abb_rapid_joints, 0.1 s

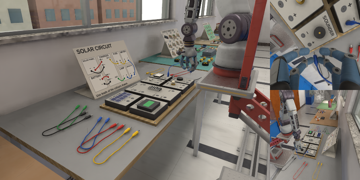R joints 34 31 143 -29 9 25, 497 -197 104, -7 -5 -100, 86 -51 -3, 22, tips 18 -20 130, 18 18 128, -18 13 146, -18 -10 144. Torso joints 498. Base. Camera 128 991 451, 51 -78 -37, -84 -54 -1
MoveAbsJ [33.5,30.6,142.6,-28.6,9.4,25.5], vmax, fine, tool0;
g_MoveTo 22.0;
Set_thumb [18.4,-19.8,130.5];
Set_index [18.4,18.2,127.9];
Set_middle [-18.4,13.2,145.6];
Set_ring [-18.4,-10.0,144.2];
Set_torso [498.1];
Set_base [0.0,0.0,0.0];

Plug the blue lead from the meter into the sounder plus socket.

MoveAbsJ [30.3,31.0,142.8,-42.4,11.4,51.4], vmax, fine, tool0;
g_MoveTo 22.1;
Set_thumb [18.4,-20.5,130.3];
Set_index [18.4,17.4,127.9];
Set_middle [-19.4,4.6,142.5];
Set_ring [-18.4,-2.4,140.8];
